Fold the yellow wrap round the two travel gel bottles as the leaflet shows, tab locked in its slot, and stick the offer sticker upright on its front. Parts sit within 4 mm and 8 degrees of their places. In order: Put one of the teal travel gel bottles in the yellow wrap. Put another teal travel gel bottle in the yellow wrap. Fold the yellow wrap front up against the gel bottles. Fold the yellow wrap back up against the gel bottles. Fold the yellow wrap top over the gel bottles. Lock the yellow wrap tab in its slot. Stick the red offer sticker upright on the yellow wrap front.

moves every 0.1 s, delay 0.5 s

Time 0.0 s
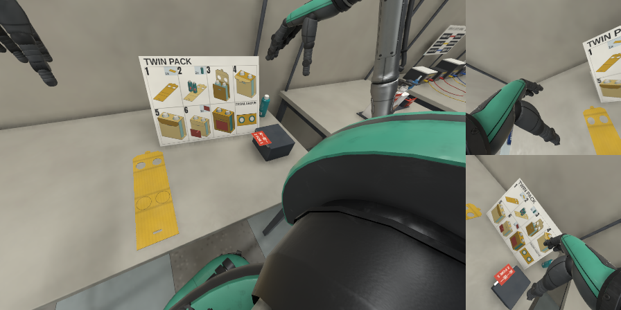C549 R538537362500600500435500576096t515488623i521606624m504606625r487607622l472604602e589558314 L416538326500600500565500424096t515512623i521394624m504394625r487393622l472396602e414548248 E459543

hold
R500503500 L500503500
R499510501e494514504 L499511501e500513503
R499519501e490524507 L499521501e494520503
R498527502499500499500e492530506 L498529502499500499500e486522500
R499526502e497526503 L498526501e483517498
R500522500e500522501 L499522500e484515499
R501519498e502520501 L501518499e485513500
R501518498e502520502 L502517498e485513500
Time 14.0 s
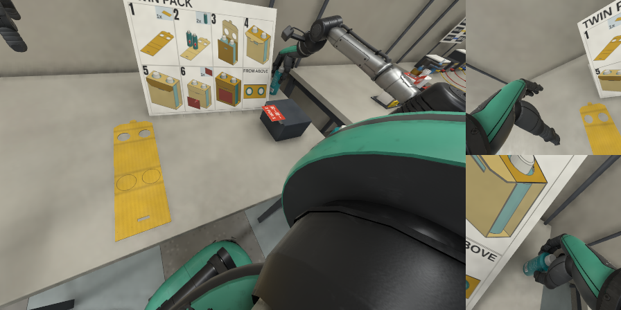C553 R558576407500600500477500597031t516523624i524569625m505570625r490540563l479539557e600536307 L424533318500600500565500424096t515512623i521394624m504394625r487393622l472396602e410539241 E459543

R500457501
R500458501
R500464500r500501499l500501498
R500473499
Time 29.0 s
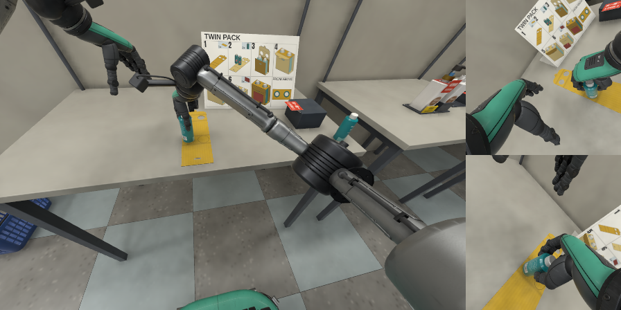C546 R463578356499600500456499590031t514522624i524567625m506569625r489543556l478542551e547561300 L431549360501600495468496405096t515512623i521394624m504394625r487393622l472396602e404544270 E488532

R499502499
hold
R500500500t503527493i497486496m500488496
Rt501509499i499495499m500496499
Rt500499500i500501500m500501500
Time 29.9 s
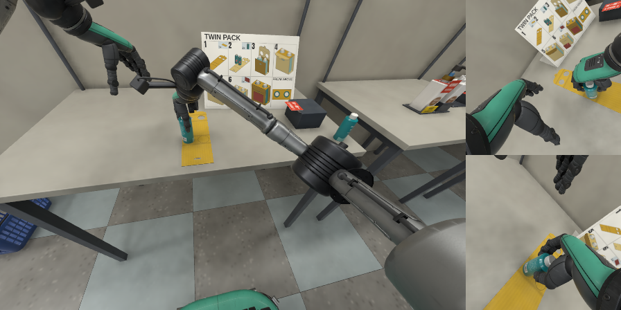C546 R463579356498600500456499590032t515521625i524568625m506569625r489543556l478542551e547561300 L431549360501600495468496405096t515512623i521394624m504394625r487393622l472396602e404544270 E488532

Rt500492500i500511500m500510500r500499502l501498505
Rt500492500i500512500m500511500r500498506l500499503
Rr500499504l501498505
Rr501498504l500500503
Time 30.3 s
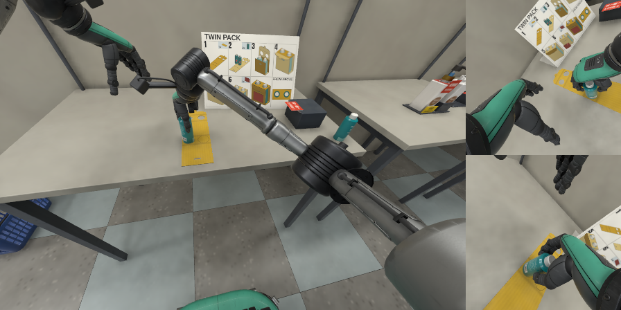C546 R463579356498600500456499590036t515519625i524570626m506570626r489543556l478542551e547561300 L431549360501600495468496405096t515512623i521394624m504394625r487393622l472396602e404544270 E488532

Rr501498503
R500497500r500499503l501500502
R501487500500502500500r500501504l501499503
R501474500500504500500t500497500i500504500m500504500r500500502l500500501
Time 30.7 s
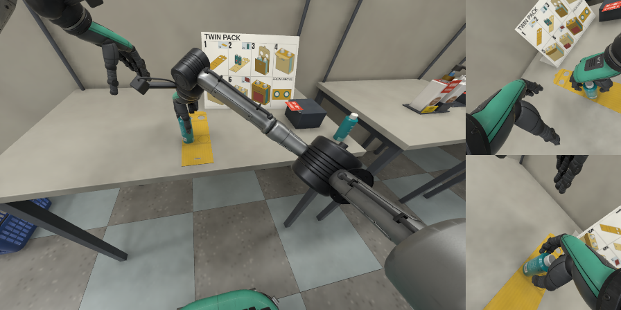C546 R463579356498600500456499590053t515512625i524580626m506580626r490542558l478541554e547561300 L431549360501600495468496405096t515512623i521394624m504394625r487393622l472396602e405543270 E488532

R503465500500506499500t500496500m500505500r500501502l500499501
R509462500500507499500i500504500
R526472501500508500500
R544484503500509500500e529498503
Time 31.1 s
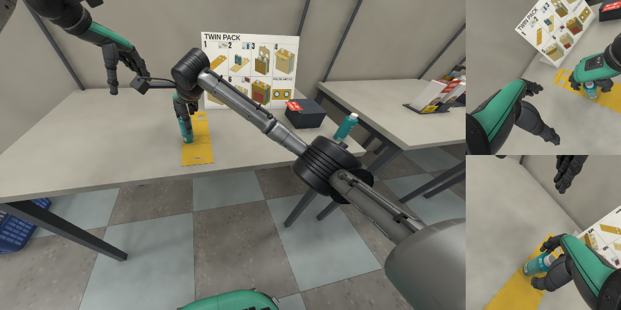C546 R463579357498600500456499590059t515509625i524584626m506583626r490539563l478540557e547561300 L431549360501600495468496405096t515512623i521394624m504394625r487393622l472396602e405543270 E488532

R553493504499509500500e537503501
R555495504499508500500e538504498
R553496504499508499500
R552496505500508499500
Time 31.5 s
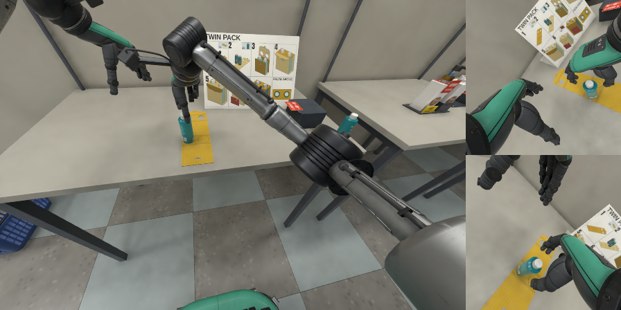C546 R465566357499600500463499593066t515506625i524587626m506588626r490540566l478539559e545555302 L431549360501600495468496405096t515512623i521394624m504394625r487393622l472396602e405543271 E488532

R553497505500509499500
R554497505500509500500
R555496505499508500500
R555496506499508499500
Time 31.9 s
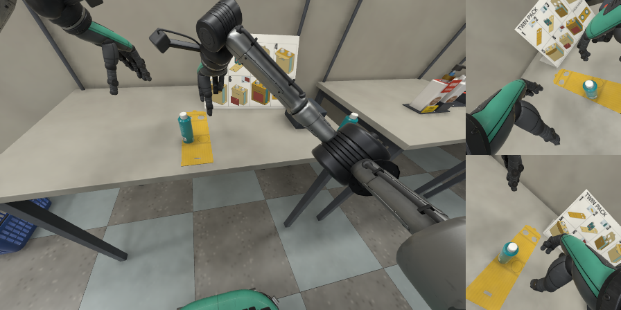C546 R485561358498600500475499597068t515506625i524588626m506588626r490540566l478539559e559555302 L431549360501600495468496405096t515512623i521394624m504394625r487393622l472396602e404543270 E488532

R554496506500509499500
R553497505500509499500e531496487
R554496504499508500500
R555495504499508500500
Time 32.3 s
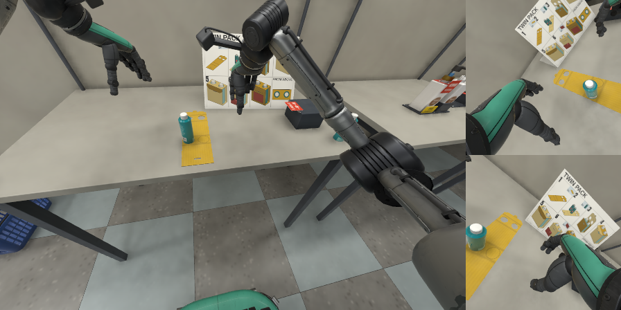C546 R508560360499600501488499599068t515506625i524588626m506588626r490540566l478539559e573558299 L431549360501600495468496405096t515512623i521394624m504394625r487393622l472396602e405544270 E488532

R555495504500508499500
R554495505500509499500
R554496505500509500500
R554497505500509500500
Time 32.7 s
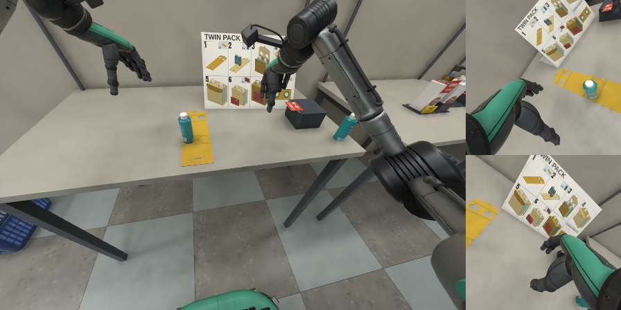C546 R531558363499600501500499600068t515506625i524588626m506588626r490540566l478539559e587557293 L431549360501600495468496405096t515512623i521394624m504394625r487393622l472396602e405544270 E488532

R554500503500508499500
R554502502500508499500e521492481
R553503502500508500500
R553504503500509500500
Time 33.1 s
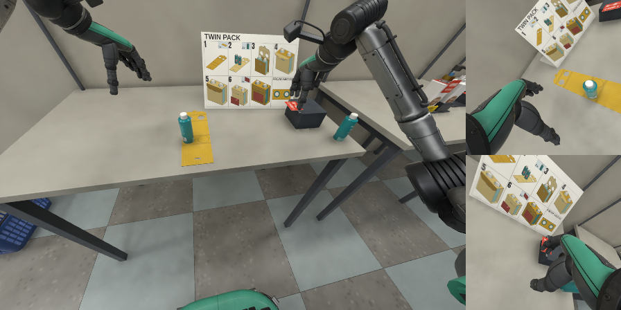C546 R554556365500600500512500599068t515506625i524588626m506588626r490540566l478539559e598555287 L431549360501600495468496405096t515512623i521394624m504394625r487393622l472396602e404543270 E488532

R551506503500509499500
R548506502500508499500
R540505501500506500500
R529504500500505500500
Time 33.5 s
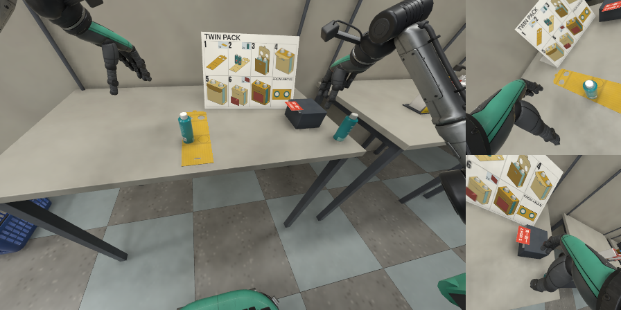C546 R577556366500600500524500597068t515506625i524588626m506588626r490540566l478539559e606553279 L431549360501600495468496405096t515512623i521394624m504394625r487393622l472396602e404543270 E488532

R515502500
R505501500
hold
hold
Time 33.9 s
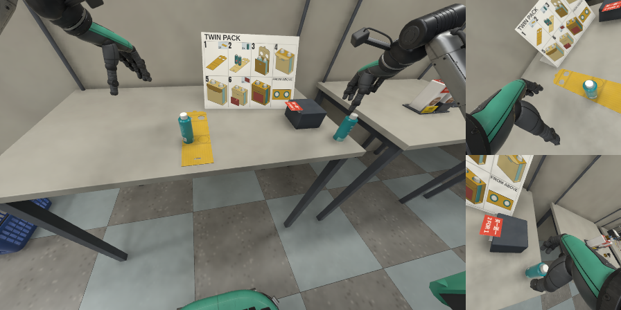C546 R599559367500600500536500593068t515506625i524588626m506588626r490540566l478539559e612551273 L431549360501600495468496405096t515512623i521394624m504394625r487393622l472396602e404544270 E488532

R500512500
R500526500
R500535500
R500535500
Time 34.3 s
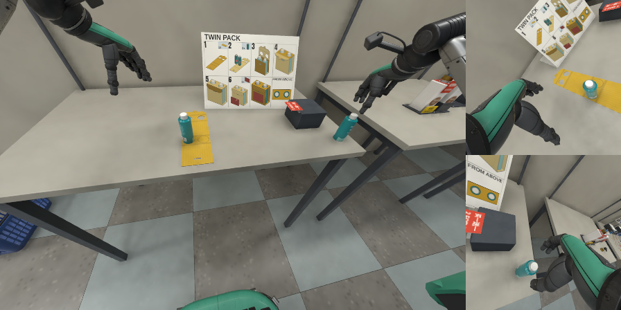C546 R607560368500600500540501592068t515506625i524588626m506588626r490540566l478539559e614550271 L431549360501600495468496405096t515512623i521394624m504394625r487393622l472396602e404544270 E488532

R500531500
R500525500e505499491
R500514500e503498495
R500504499
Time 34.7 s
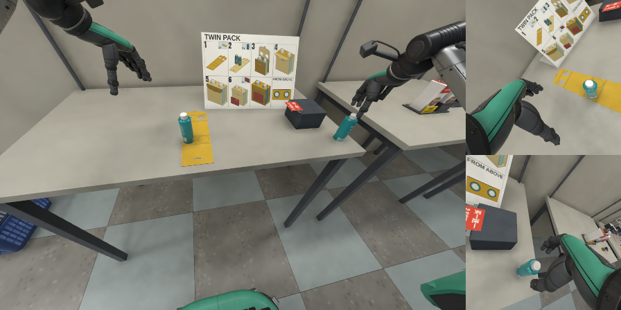C546 R607566368500600500540500592068t515506625i524588626m506588626r490540566l478539559e615551269 L431549360501600495468496405096t515512623i521394624m504394625r487393622l472396602e405544271 E488532

hold
Ri500498500m500497500
Rt500506500i500492500m500492500
Rt500509500i500489500m500488500
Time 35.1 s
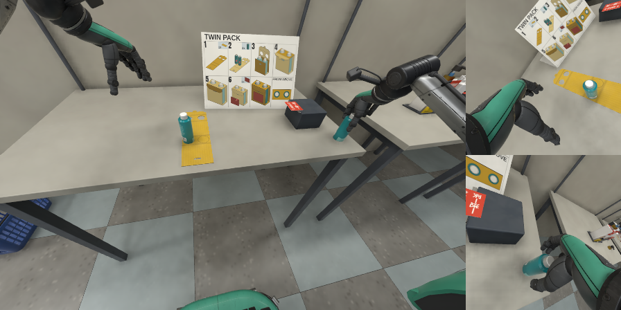C546 R607579368500600500540500592068t515506625i524588626m506588626r490540566l478539559e616553265 L431549360501600495468496405096t515512623i521394624m504394625r487393622l472396602e404544270 E488532

Rt500509500i500489500m500488500
Rt500509500i500488500m500487500
Rt500509500i500487500m500487500
Rt500510500i500487500m500494500
